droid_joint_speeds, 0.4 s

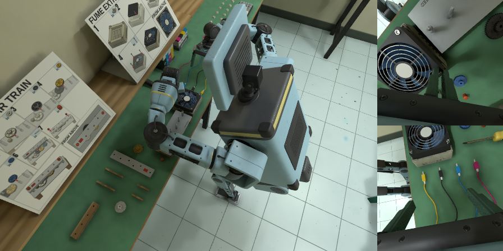R joints 108 70 -61 116 112 -83 -44, 451 -264 905, 1 50 -86, 100 0 1, 110. L joints 130 11 -88 91 96 -93 -155, 498 -8 878, 0 0 -100, 82 58 0, 8. Torso joints 296. Base. Camera 119 595 1892, 21 -43 -88, -90 -43 0

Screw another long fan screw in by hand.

[0.00, 0.00, 0.00, 0.00, 0.00, 0.00, 0.00, 0.00, 0.00, 0.00, 0.00, 0.00, 0.00, 0.00, -0.01, 0.86, 0.000, 0.000, 0.000, 0.000]
